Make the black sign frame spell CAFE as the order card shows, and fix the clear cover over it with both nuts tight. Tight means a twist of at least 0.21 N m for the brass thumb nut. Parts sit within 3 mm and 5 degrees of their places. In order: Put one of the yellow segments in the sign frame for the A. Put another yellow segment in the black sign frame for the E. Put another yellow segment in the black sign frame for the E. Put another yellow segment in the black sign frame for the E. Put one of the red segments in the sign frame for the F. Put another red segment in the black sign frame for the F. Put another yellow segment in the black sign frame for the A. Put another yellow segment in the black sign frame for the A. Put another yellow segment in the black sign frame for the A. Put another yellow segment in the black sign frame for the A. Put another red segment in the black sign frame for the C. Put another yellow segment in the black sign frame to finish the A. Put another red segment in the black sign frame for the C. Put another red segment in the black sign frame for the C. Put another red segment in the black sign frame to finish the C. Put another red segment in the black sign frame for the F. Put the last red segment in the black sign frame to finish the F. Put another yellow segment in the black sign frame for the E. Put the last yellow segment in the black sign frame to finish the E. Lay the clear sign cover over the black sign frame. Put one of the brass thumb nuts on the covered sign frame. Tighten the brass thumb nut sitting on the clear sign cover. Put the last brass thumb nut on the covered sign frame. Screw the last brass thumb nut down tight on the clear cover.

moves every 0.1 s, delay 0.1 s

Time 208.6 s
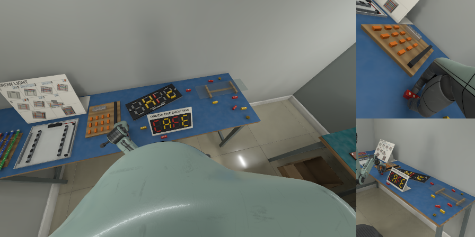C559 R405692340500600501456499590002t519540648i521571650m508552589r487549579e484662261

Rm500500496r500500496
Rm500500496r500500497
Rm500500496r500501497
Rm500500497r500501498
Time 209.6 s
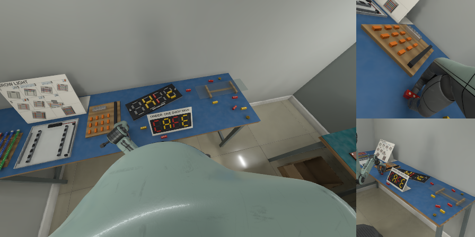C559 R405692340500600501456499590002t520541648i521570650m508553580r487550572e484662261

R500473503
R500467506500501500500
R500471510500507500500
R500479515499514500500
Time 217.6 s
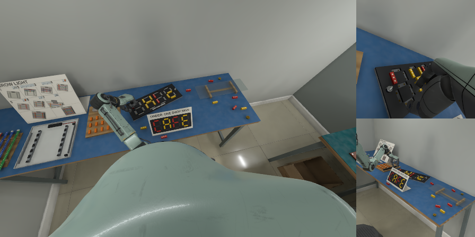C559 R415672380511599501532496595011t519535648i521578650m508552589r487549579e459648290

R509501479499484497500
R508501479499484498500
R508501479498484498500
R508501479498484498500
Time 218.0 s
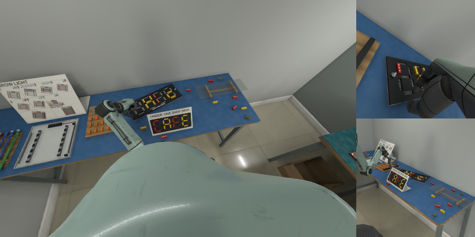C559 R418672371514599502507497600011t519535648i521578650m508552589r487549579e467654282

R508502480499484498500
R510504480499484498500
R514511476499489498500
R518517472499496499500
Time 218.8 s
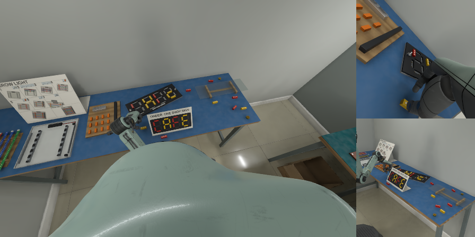C559 R431684353517598504481499598011t519535648i521578650m508552589r487549579e485662263

R507517501
R504512501
R503508501
R502506501
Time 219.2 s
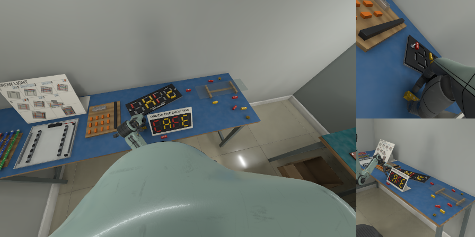C559 R433691353517598504481499598011t519535648i521578650m508552589r487549579e487662261

R500503500
hold
hold
hold
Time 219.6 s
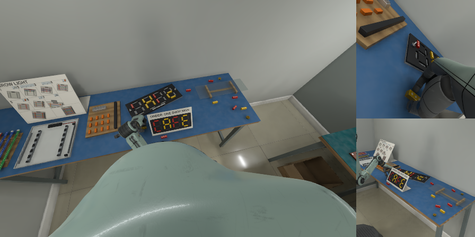C559 R433692353517598504481499598011t519535648i521578650m508552589r487549579e487662260

Rt500502500i500497500
R500500501t500504500i500495500
Rt500504500i500495500
Rt500504500i500495500
Rt500503500i501495500
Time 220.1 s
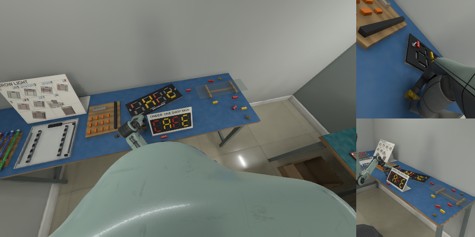C559 R433692354517598504481499598005t519539648i521573650m508552590r487549579e487662261

Rt500503500i501494500
Rt500501500i500498499
Rt501504499i501495498m500500498r500500498
Rm500500496r500500496
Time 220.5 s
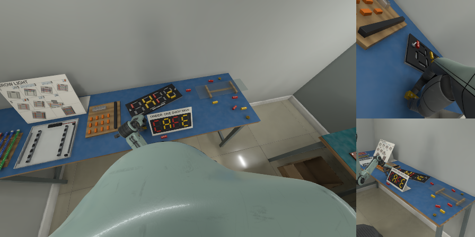C559 R433692354517598504481499598003t519540649i521570650m508552590r487549579e487662261

Rt501506499i501494499
Rm500500496r500500497
Rm500500496r500500497
Rm500500496r500500497
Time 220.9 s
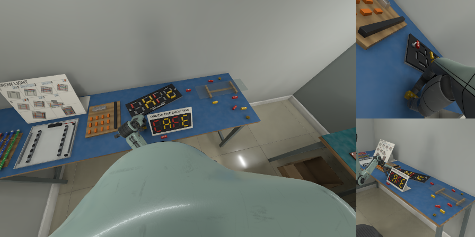C559 R433692354517598504481499598002t520540649i522569651m508553584r487549574e487662261

hold
Rm500500498r500501498
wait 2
R498492499
R495482499
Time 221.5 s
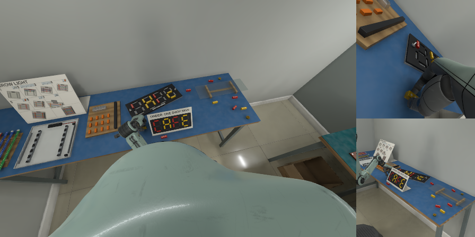C559 R433692354517598504481499598002t520540649i522569651m508553581r487550571e487662261

R492473502
R489468507
R485469521
R484476534
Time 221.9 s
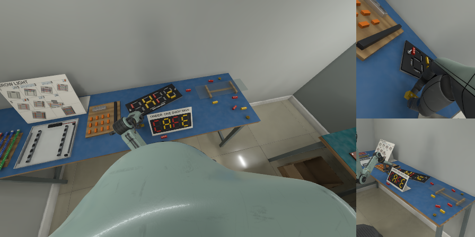C559 R429679356517598505481499598002t520540649i522569651m508553581r487550571e479660269

R486486543500498500500
R489493547500496500500
R493497548500494500500
R495498549501492501500
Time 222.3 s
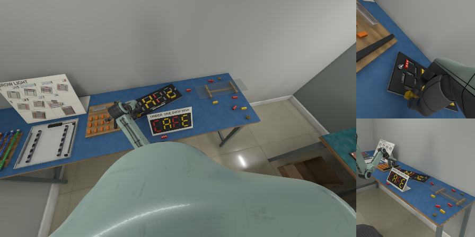C559 R423674375517598504477500597002t520540649i522569651m508553581r487550571e471654285

R499499549502492501500
R503500548501492501500
R506500548501492501500
R507499549502492501500
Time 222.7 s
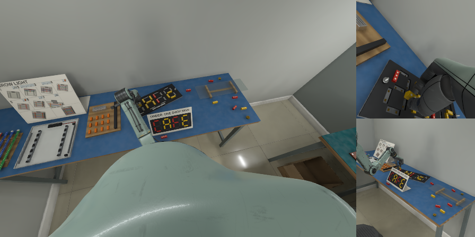C559 R423674397517598506465500594002t520540649i522569651m508553581r487550571e469647300

R507501548502492501500
R507505546501493501500
R507511540501494500500
R506516531502496500500
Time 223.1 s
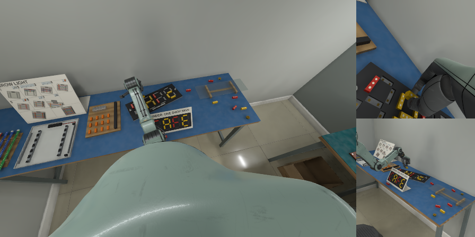C559 R426675418516598508455500589002t520540649i522569651m508553581r487550571e469637314

R504520519502498501500
R502522509
R500519503
R500514500
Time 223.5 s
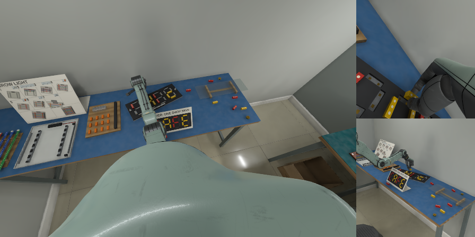C559 R428683426515598509452499588002t520540649i522569651m508553581r487550571e469635317

R500510499
R500507499
R500504500
hold
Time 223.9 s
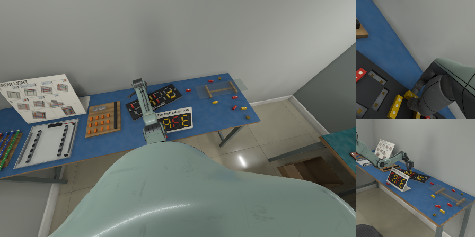C559 R428687426515598510452498588002t520540649i522569651m508553581r487550571e469635316

hold
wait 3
R500501500
hold
R500501500
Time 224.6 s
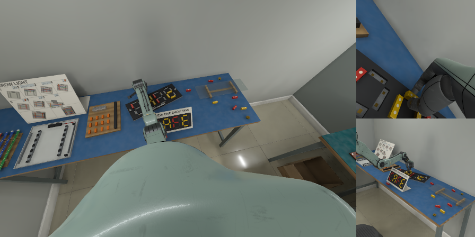C559 R428688426515598510452498588002t520540649i522569651m508553581r487550571e470635316

R500501500
R500501500
R500501500
hold
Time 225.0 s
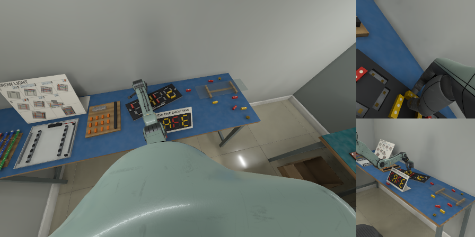C559 R428688426515598510452498588002t520540649i522569651m508553581r487550571e470635316

hold
hold
R500501500
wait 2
R500501500
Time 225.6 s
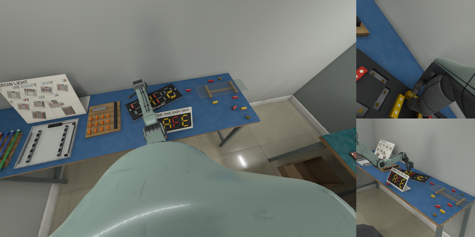C559 R428689426515598510452498588002t520540649i522569651m508553581r487550571e469635316

hold
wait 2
Rt501503499i500498499
Rt499500500i500499500
Rt500499500i500501500
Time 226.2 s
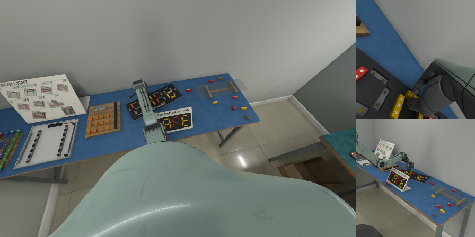C559 R428689426515598510452498588003t519540649i521570651m508553581r487550571e470635316

Rt500499500
Rt500499500i500501500
Rt501499500i500501500
Rt500496500i499505500m500500501
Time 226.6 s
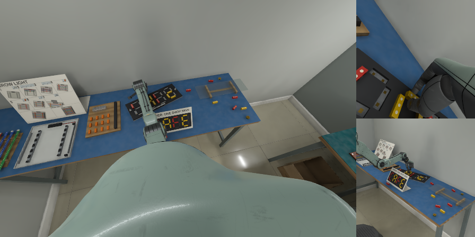C559 R428689426515598510452498588004t519538649i522571651m508553581r487550571e470635316

Rt500494500i499508500m500499504r500499504
Rt500496500m500500506r500499506
Rt500499499i499503499m500500506r500499506
Rm500500503r500500504
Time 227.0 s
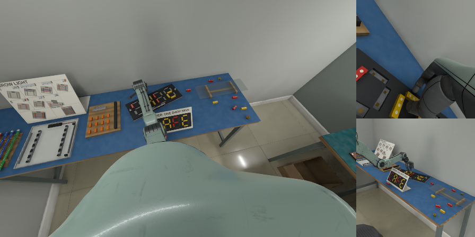C559 R428689426515598510452498588013t519534649i521578651m508552586r487549577e470635316

Rt500501500m500500503
Rr500500502
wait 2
R500492500
R501482501
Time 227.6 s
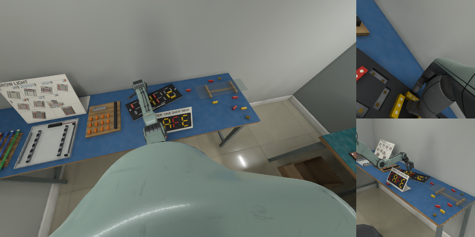C559 R428689426515598510452498588012t519534649i520578650m508552589r487548580e470635316

R504473501
R508468502
R520470505499502501500
R533476508499504502500
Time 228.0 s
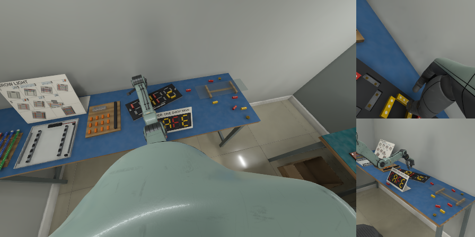C559 R431676427515598510452498588012t519535649i520578650m508552589r487548580e471635318

R542486509499505502500
R546495510499506503500
R546501511499506503500
R545503511499506503500
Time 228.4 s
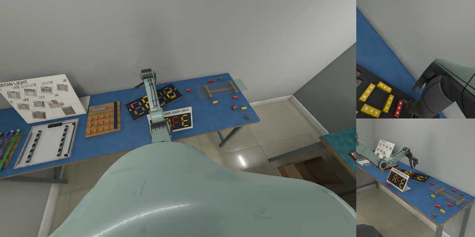C559 R449671431511599508460497592012t519535649i520578650m508552589r487548580e480635320

R545503512499506502500
R545502512499506502500
R545501511500506503500
R546502510500506503500
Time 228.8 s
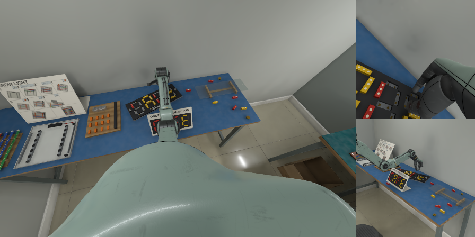C559 R467672435508599506468497595012t519535649i520578650m508552589r487548580e487634322

R546502511500506502500
R545502511499506502500
R546501511499506503500
R546501511500505503500
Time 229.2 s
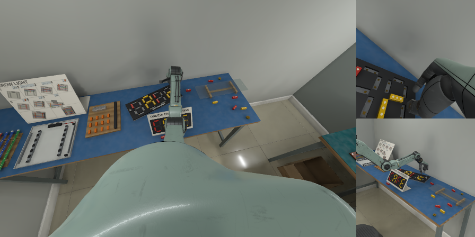C559 R487673440504600504477497597012t519535649i520578650m508552589r487548580e496632325

R545502510500505502500
R544503509500506502500
R543507509
R540513509
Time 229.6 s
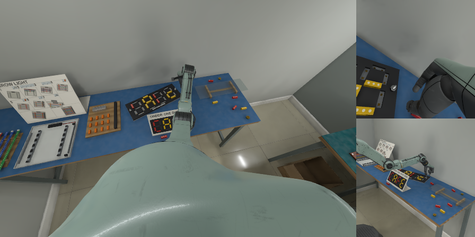C559 R507674445500600503485497599012t519535649i520578650m508552589r487548580e505627329

R531520508500501500500
R520524506
R510524503
R503522500
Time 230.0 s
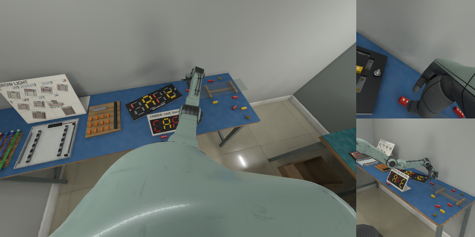C559 R522682448499600503487497599012t519535649i520578650m508552589r487548580e513619333

R500518499
R500513500
R500508501
R500505501
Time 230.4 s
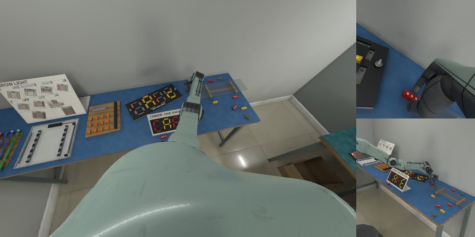C559 R523691448500600503487497599012t519535649i520578650m508552589r487548580e514616335

R499503500
hold
hold
hold
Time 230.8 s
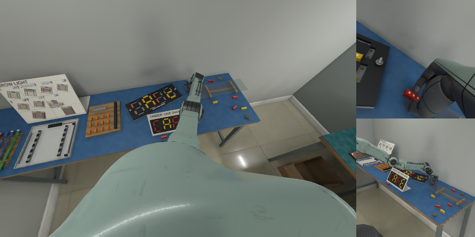C559 R523692448500600503487497599012t519535649i520578650m508552589r487548580e514616336

Rt500504500i500497500
R499500501t500506500i500496500
Ri500496500
R499500500t500505500i501496500
Rt500505500i501496500
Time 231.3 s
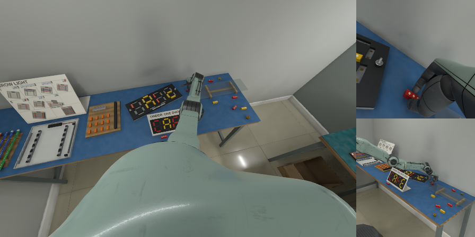C559 R522692448500600503487497599004t520540649i521574650m508552589r487548580e514615336

Rt500505500i501496500
Rt500502499i500499499
Rt500505498i500495498m500500498r500500498
Rm500500496r500500496
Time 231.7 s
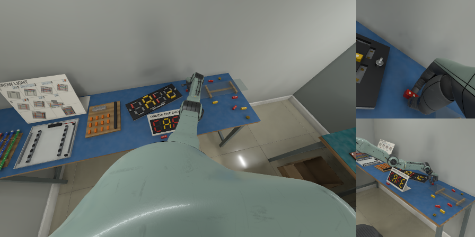C559 R522692448500600503487497599001t519542649i521573650m508552589r487548580e514615336

hold
Rt501505499m500500496r500500496
Rm500500496r500500497
R500498500m500500496r500500497
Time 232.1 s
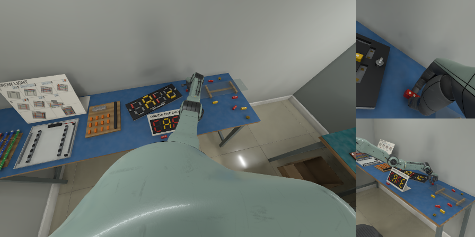C559 R522692448500600503487497599000t519543649i521572650m508552584r487549575e514615336

R500492500m500500497r500501497
R500483500
R497473498
R493466496
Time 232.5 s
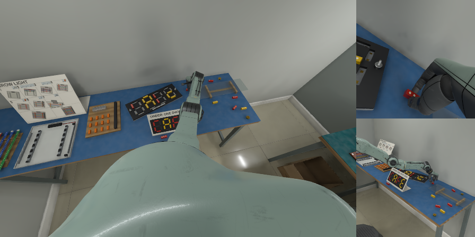C559 R522689448500600503487497599000t519543649i521572650m508553581r487549572e513617334

R485470492500503500500
R478476489500505500500
R472482485499507500500
R465489481499512500500
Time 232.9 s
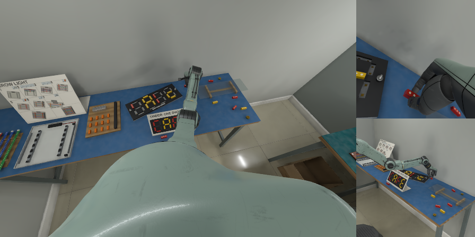C559 R515674444500600504492496600000t519543649i521572650m508553581r487550571e507628327

R459496477500515500500
R457499476500515500500
R457500477499515500500
R457500477499516500500
